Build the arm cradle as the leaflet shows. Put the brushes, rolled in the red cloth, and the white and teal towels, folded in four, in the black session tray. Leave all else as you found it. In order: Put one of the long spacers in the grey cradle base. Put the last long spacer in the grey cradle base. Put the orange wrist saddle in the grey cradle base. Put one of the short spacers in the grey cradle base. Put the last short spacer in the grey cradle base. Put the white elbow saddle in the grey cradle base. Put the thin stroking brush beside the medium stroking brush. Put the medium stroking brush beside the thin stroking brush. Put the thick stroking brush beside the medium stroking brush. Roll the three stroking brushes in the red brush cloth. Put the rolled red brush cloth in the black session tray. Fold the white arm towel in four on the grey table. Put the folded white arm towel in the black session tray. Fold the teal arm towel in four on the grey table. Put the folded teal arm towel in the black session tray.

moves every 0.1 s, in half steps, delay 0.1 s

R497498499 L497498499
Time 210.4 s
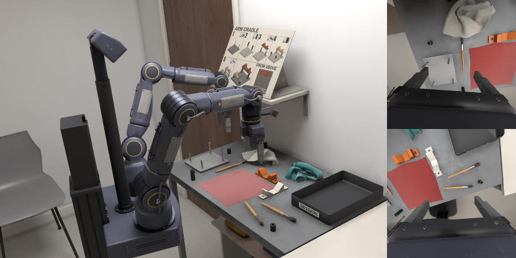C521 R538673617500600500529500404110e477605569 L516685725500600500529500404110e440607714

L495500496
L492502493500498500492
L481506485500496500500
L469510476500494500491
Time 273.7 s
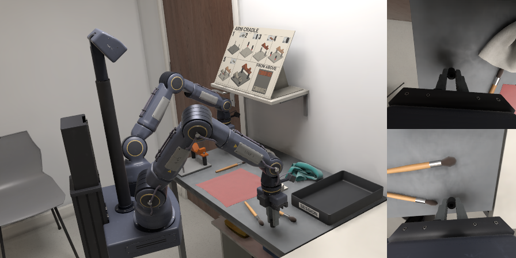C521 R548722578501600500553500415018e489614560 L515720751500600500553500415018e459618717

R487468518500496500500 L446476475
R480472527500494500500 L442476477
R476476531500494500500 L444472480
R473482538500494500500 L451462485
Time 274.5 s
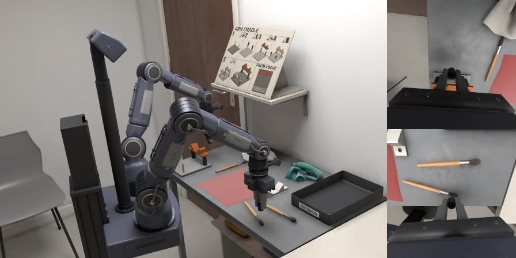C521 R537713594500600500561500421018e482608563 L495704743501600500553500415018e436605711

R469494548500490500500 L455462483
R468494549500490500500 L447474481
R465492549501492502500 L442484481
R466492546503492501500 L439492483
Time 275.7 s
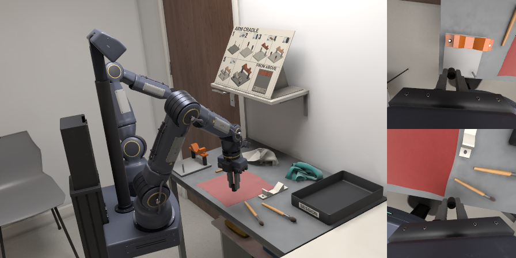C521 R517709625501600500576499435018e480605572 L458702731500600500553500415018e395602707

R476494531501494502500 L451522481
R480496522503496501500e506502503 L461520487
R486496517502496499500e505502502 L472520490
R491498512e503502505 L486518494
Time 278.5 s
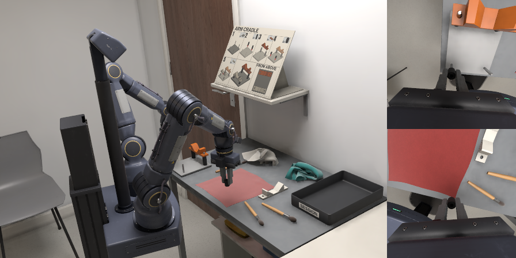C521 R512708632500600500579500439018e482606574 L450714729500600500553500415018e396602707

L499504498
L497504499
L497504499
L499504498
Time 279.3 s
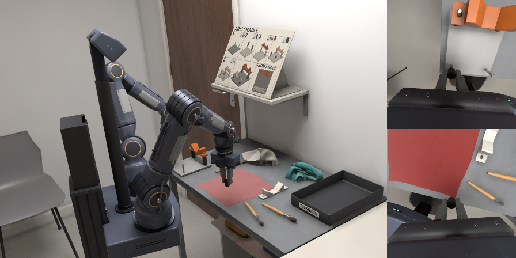C521 R512708632500600500579500439018e482606574 L450716729500600500553500415018e398602707

L498500496
hold
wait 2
L497500499
L497504499
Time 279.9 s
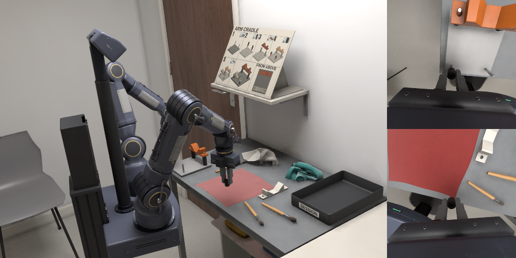C521 R512708632500600500579500439018e482606574 L450716728500600500553500415018e399602707

L497508499
L500512500
L499516498
L499518498
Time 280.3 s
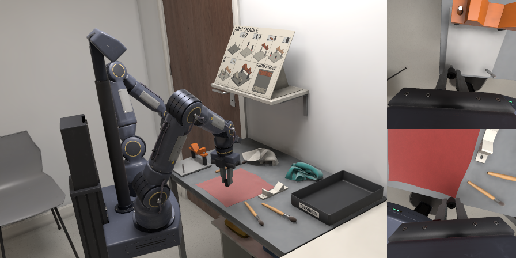C521 R512708632500600500579500439018e482606574 L450718729500600500553500415018e402601708

L499520498
L499520498
L499514498
L499510498
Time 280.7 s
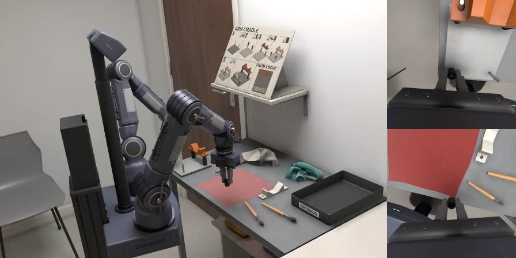C521 R512708632500600500579500439018e482606574 L450723728500600500553500415018e408601709

L499508498
L500504500
L500502500
hold
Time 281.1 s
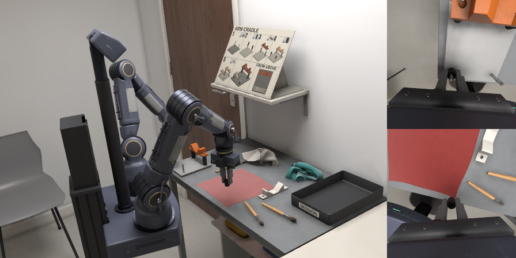C521 R512708632500600500579500439018e482606574 L450724729500600500553500415018e410601710

L499502498
L498502496
L498504496
L499504498
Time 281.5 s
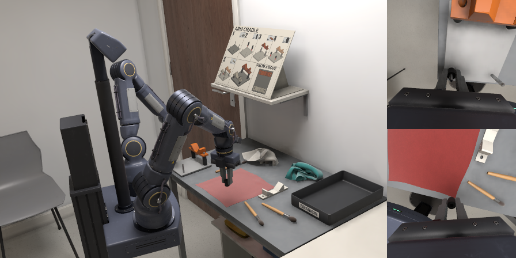C521 R512708632500600500579500439018e482606574 L450725728500600500553500415018e411601710

L499506498
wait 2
L496504497
L496502497
L498500496
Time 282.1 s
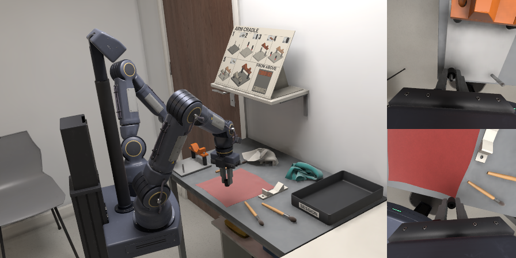C521 R512708632500600500579500439018e482606574 L450725728500600500553500415018e411601710

L498498496500500500521
hold
hold
hold
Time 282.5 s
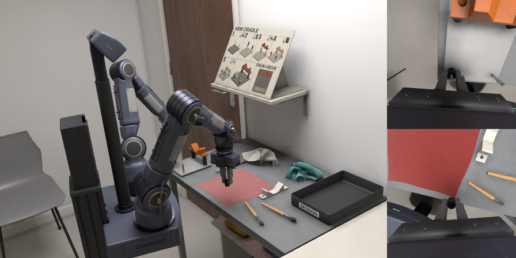C521 R512708632500600500579500439018e481606574 L450725728500600500553500415024e410601709

hold
hold
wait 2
L497492499
L497484499
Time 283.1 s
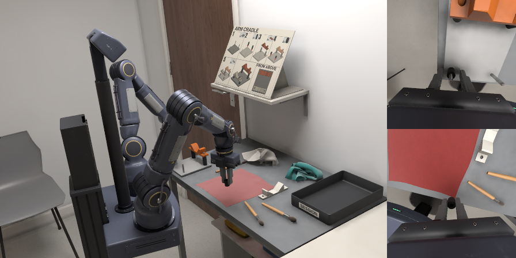C521 R512708632500600500579500439018e481606574 L450725728500600500553500415039e409601709

L499470498
L498454501
L494444506
L492446515498500501504
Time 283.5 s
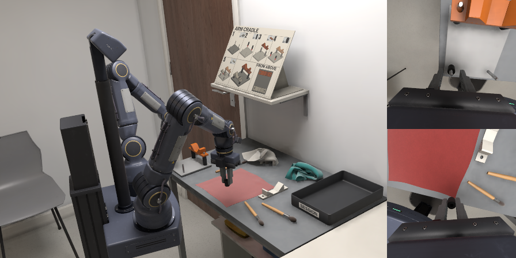C521 R512708632500600500579500439018e481606574 L449717729501600500553500415039e397602707

R496498505 L490460537
R492498511500498500500 L487476557e494502501
R484496520500494500500 L481484569
R473494530500490500500 L479488575
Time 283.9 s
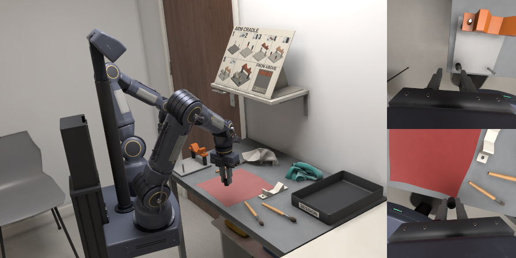C521 R511708634500600500580500439018e482606576 L447709738500600499553499415043e394602707

R466494539500486500500 L478492578
R464494547500486500500 L481494578
R459492554500484500500 L481490578
R455492556500484500500 L482484576
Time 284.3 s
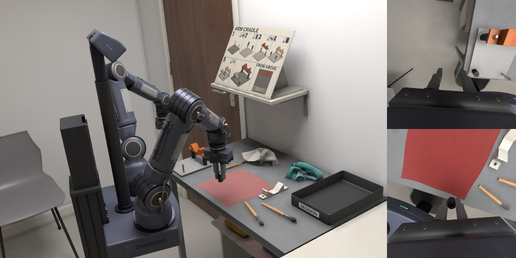C521 R503706644500600500585500448018e483606582 L443707756500600499553499415043e405601708

R455492556500484500500 L483484573
R453492557500482500500 L482486571
R458494557502484499500 L485488560
R461494555503484501500 L489492547
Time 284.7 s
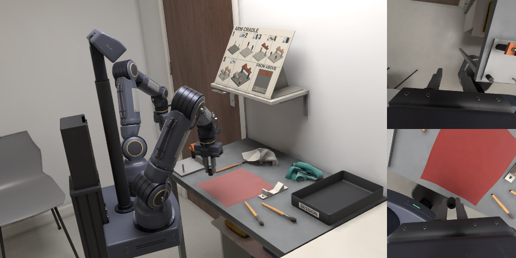C521 R494705657501600500591499460018e484607591 L439704772500600499553499415043e417602712

R460494553501484502500 L492494532
R458496552500484500500 L495496516
R455494556500482500500 L497498506
R458492557502484499500 L498498501
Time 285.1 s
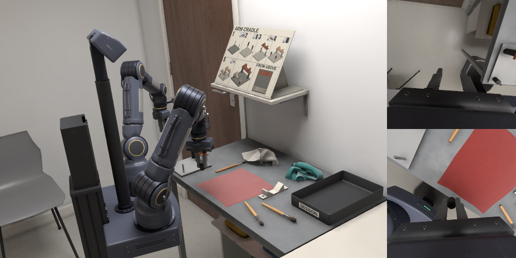C521 R485704669500600500596500471018e485609601 L438704779500600499553499415043e420603715

R462496557502484499500
R462502557500484500500
R462504557500484500500
R464504556502484499500
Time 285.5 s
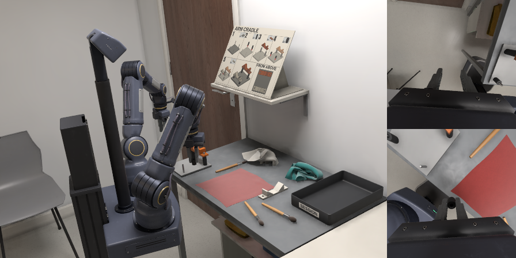C521 R476704682500600500599500483018e484612614 L438704779500600499553499415043e421603715

R466504559503482501500
R468504558501484502500e498530556
R466508555500486500500e494530556
R468512549502486499500
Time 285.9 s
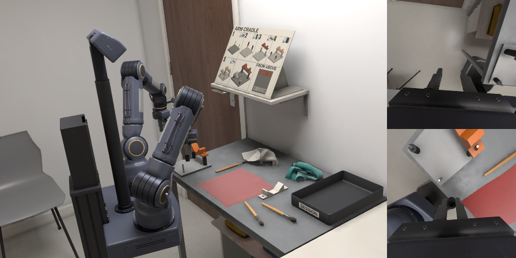C521 R469705696500600500600500496018e482618626 L438704779500600499553499415043e420603715

R474512541502488499500
R480514531
R489512517500498500500
R495510507
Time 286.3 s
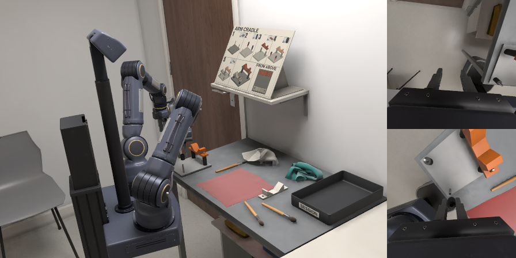C521 R464708705500600500600500503018e480622633 L438704779500600499553499415043e420603715

hold
hold
R499498498
hold
hold
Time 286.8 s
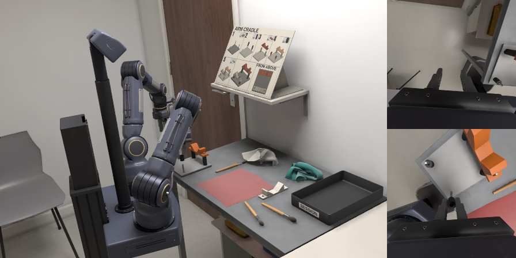C521 R464709706500600500600500503018e480623634 L438704779500600499553499415043e420603715

hold
hold
R500498496
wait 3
R498500496
R496502497
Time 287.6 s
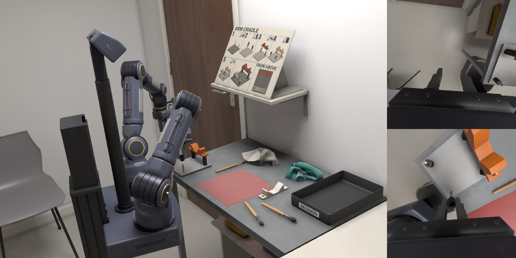C521 R464709705500600500600500503018e480623634 L438704779500600499553499415043e420603715

R499504498
R499506498
R499508498
R498510496
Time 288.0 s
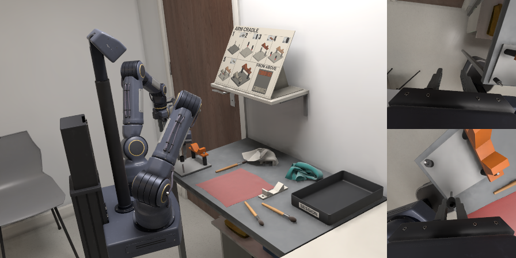C521 R464711705500600500600500503018e480623634 L438704779500600499553499415043e420603715

R500510496
R500508496
R499504498
R499502498
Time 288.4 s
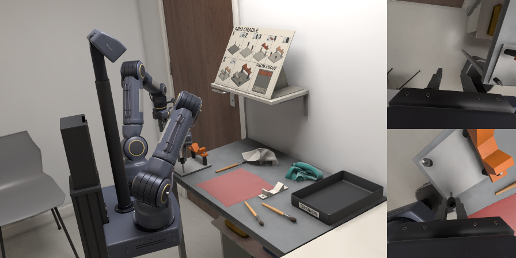C521 R464713705500600500600500503018e481624635 L438704779500600499553499415043e420603715

hold
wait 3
R497500499
hold
R497500499
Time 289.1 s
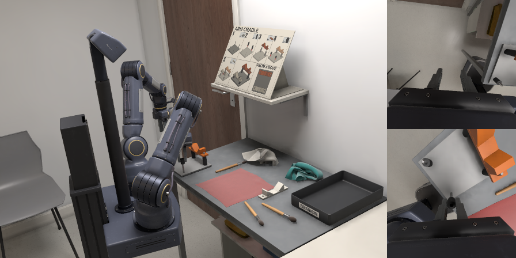C521 R464713705500600500600500503018e480624635 L438704779500600499553499415043e420603715

R498502501
R498504501
R499504498
R498504496
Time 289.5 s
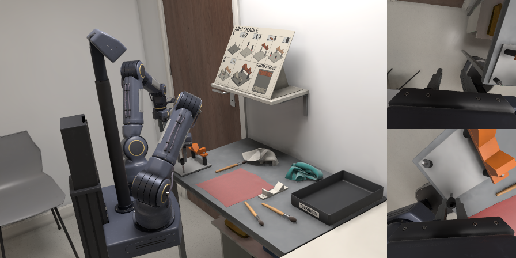C521 R463714706500600500600500503018e480624636 L438704779500600499553499415043e420603715

R498504496
R499504498
R499504498
hold
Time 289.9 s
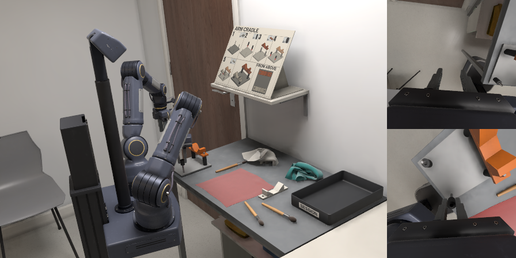C521 R464715705500600500600500503018e480625636 L438704779500600499553499415043e420603715

R499502498
hold
R499502498
hold
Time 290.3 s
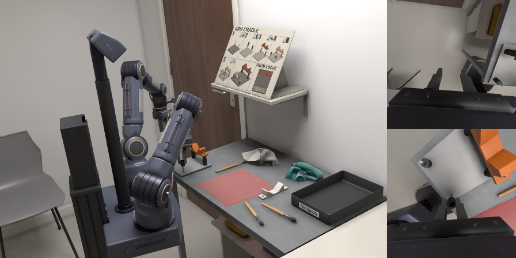C521 R464716705500600500600500503018e481625636 L438704779500600499553499415043e420603715

hold
hold
R499500498
R498502496
R496506497
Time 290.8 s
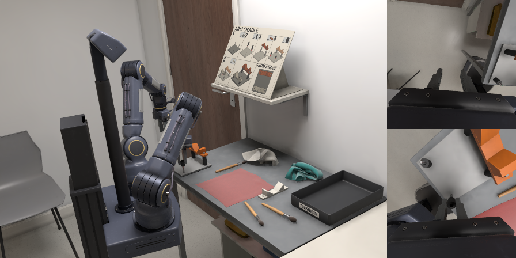C521 R463717705500600500600500503018e481625636 L438704779500600499553499415043e420603715

R499510498
R499516498
R499520498
R502522499
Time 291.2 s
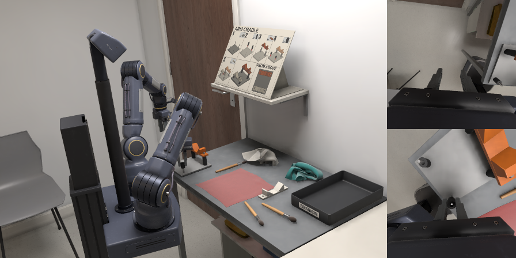C521 R463720705500600500600500503018e481626637 L438704779500600499553499415043e420603715

R502520499
R501516497
R499510498
R499506498
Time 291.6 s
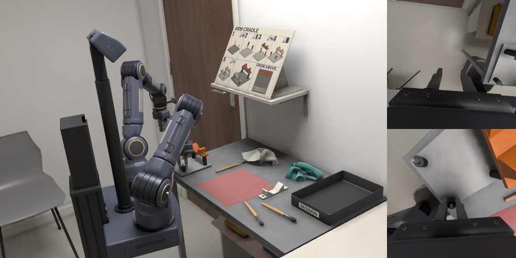C521 R464724705500600500600500503018e481628639 L438704779500600499553499415043e420603715

R499504498
hold
R498500496
R498502496
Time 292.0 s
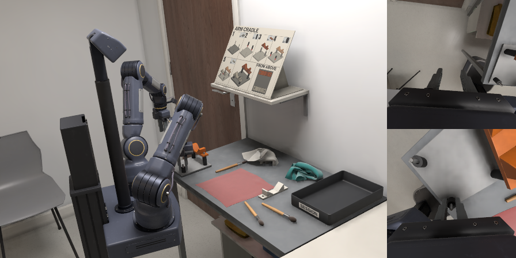C521 R464725705500600500600500503018e481628639 L438704779500600499553499415043e420603715

R499504498
R497504499
R497506499
hold
R499508498
hold
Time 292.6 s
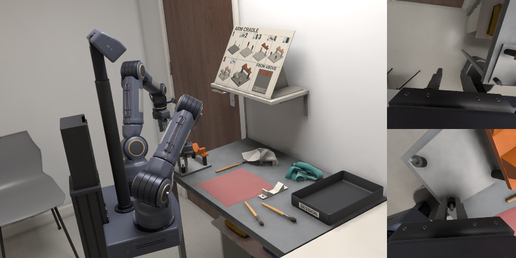C521 R464725705500600500600500503018e481628639 L438704779500600499553499415043e421603715

hold
R499506498
R499504498
hold
R496502497500500500523
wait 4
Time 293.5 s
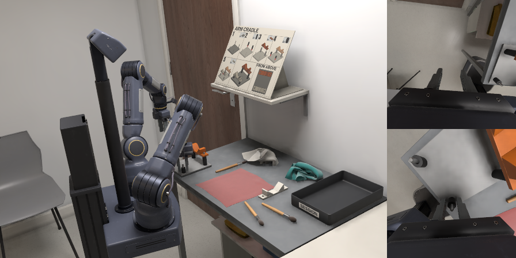C521 R463726705500600500600500503039e481629639 L438704779500600499553499415043e420603715

hold
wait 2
R499492498
R499482498
R501468497
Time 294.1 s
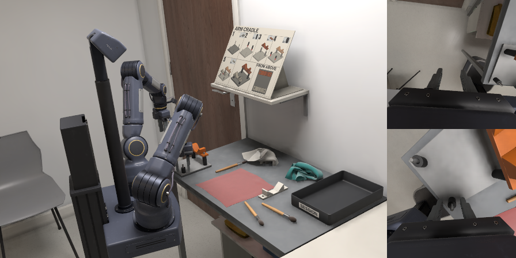C521 R463724705500600500600500503041e481628639 L438704779500600499553499415043e420603715

R502458495
R510450490502502499500
R523450483500506500503
R541464471500512500500
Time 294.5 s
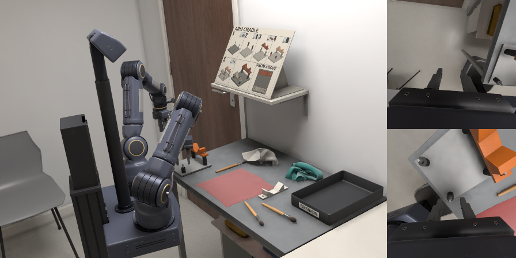C521 R466714703500600500600500501041e481623634 L438704779500600499553499415043e420603715

R554482462500518500505e527486458
R559492454500520500500e531488456
R562494451500520500500
R562498451500520500500
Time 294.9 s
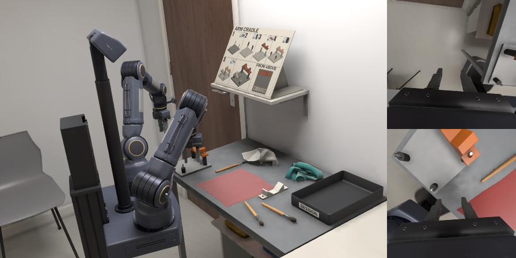C521 R479711694500600500599500487046e487620624 L438703779500600499553499415043e420603715

R566498449500522500504
R562494451500522500500
R562492451500522500500
R564490450499522498500
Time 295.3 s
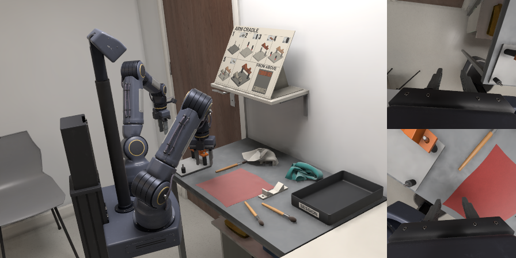C521 R493711684500600501595500470050e491617613 L438704779500600499553499415043e421603715

R566488451499520498504
R566490451500520500500
R566496451500522500500
R569502456500522500500
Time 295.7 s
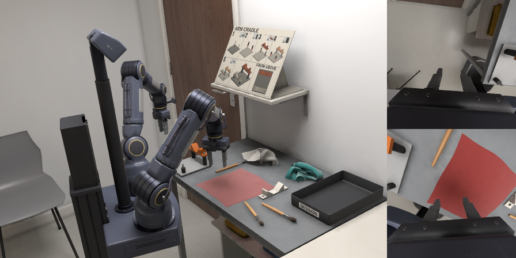C521 R508709673500600500589500455054e494615604 L438704779500600499553499415043e421603715

R571504459500522500500
R575506462500522500500
R576508464500522500500
R574510465499522498500
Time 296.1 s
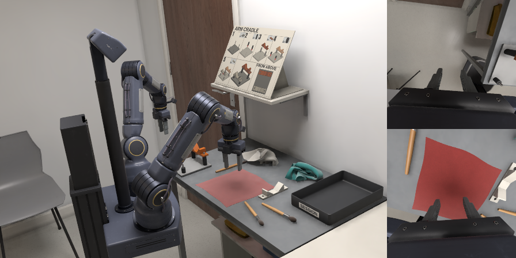C521 R525711665500600500581500441054e498618600 L438704779500600499553499415043e421603715

R571510464499522498500
R571510464500522500500
R573510463500522500500
R573510463502522499500
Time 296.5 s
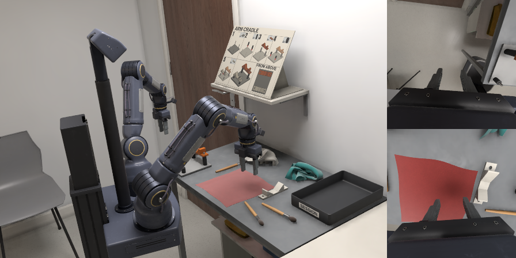C521 R541713657500600500569500428054e502621598 L438704779500600499553499415043e421603715

R573510463502522499504e527526488
R570510465499520498500e527530492
R565512469499518498500
R556516474500514500500
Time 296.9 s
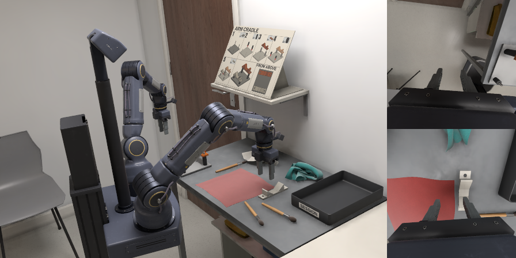C521 R557716650500600500557500418058e508627596 L438704779500600499553499415043e420603715

R547516477500510500500
R530512484
R517506489502502499500
R507500492
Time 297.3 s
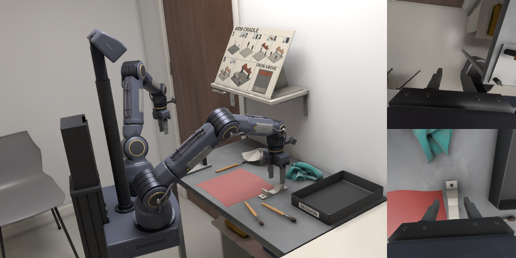C521 R564719647500600500553500415058e511632596 L438704779500600499553499415043e420603715

R501498497499500498503
R499498498499500498500
R497500499
hold
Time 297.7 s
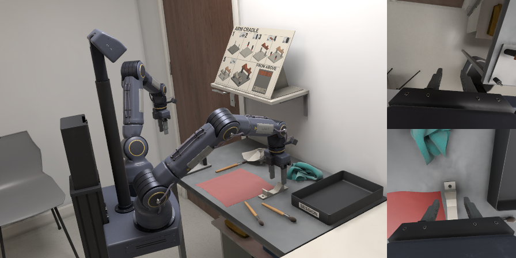C521 R565719646501600500553500415061e511632596 L438704779500600499553499415043e420603715

R499498498500500500495
R499498498
hold
R499500498500500500505
hold
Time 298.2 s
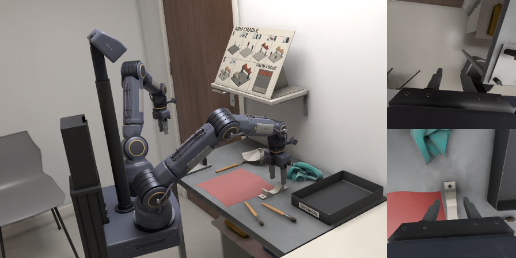C521 R565719646500600500553499415056e511632596 L438704779500600499553499415043e420603715

hold
R499502498
R497506499
R497510499500500500503
R500516500500500500495
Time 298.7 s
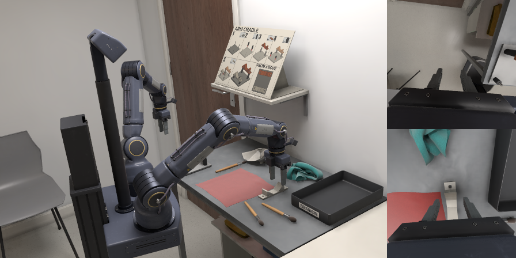C521 R565720647500600500553499415059e511632596 L438704779500600499553499415043e420603715

R501522502
R503524501502500499489
R503524501
R501522502
